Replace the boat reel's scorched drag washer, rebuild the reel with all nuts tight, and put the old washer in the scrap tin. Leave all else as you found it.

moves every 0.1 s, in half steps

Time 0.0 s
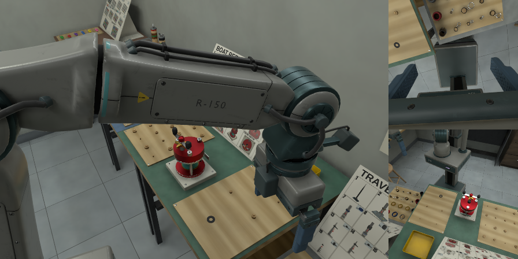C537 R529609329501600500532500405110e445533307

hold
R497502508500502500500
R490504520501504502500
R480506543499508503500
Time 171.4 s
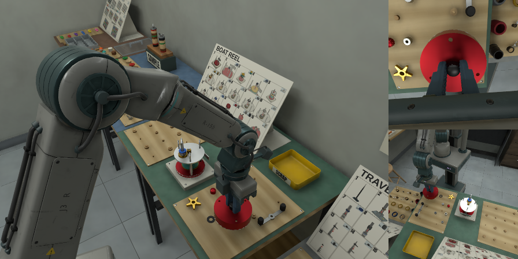C537 R517661374500600500551500414019e460546337

R517534470
R511536481
R505538491
R501542497
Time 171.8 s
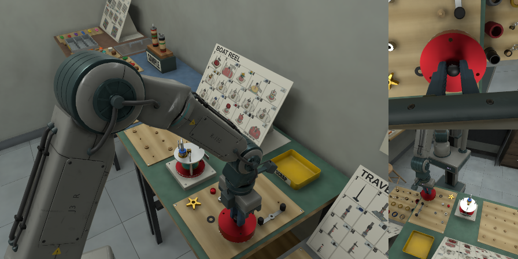C537 R519669371500600500551500414019e464549338

R500538500
R500530500
R500520500
R499512498
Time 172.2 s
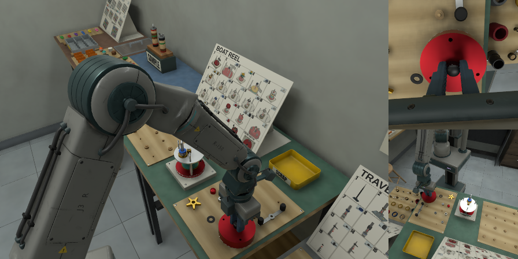C537 R519675371500600500551500414019e467552340

R499506498
hold
R500502500
hold
R500502500500500500515
hold
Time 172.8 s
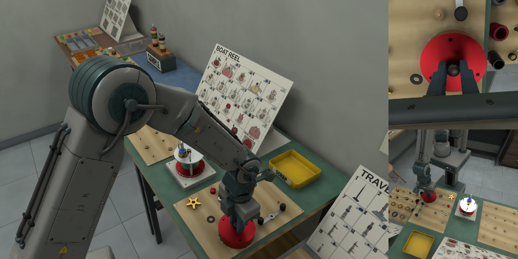C537 R519675371500600500551500414021e468552341

R500500500
hold
R500496500
R500482500
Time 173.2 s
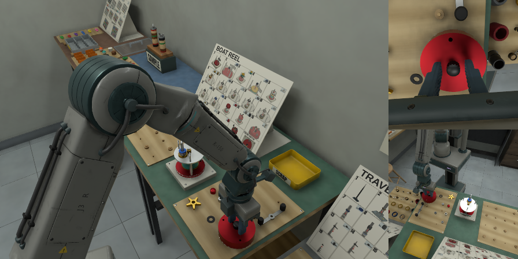C537 R519675371500600500551500414034e467552341

R500468500
R494458510
R484454523
R471454547
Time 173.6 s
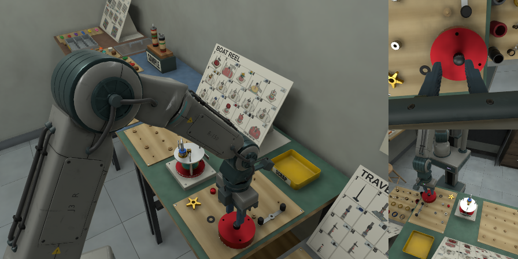C537 R517666374500600500551500414034e463548338

R460452565
R450454581
R444452588
R443452589
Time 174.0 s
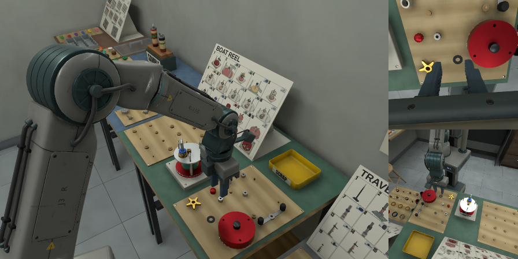C537 R507656391500600500551500414034e456547340

R443452591e463504524
R442452592
R442452592
R444454588
